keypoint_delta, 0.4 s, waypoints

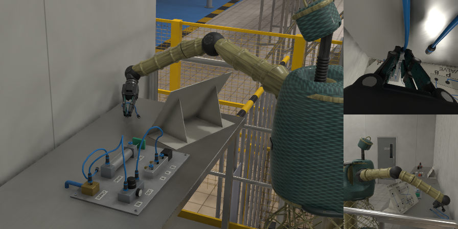R -194 994 2338, -6 57 -82, 100 0 -8, 13. Base. Camera 1036, 1 40 92, 100 -3 0

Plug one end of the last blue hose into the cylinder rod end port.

R479388363516570577490573584 B500500500
